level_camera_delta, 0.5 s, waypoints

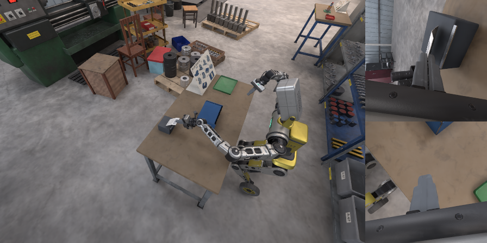R 574 870 970, -51 85 -10, -58 -26 77, 0. L -23 937 719, -82 44 38, 39 90 -19, 0. Base. Camera 1081, 1 79 61, 100 -2 0

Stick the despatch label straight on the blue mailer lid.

R500500500 L577469533500500500500 B500500500
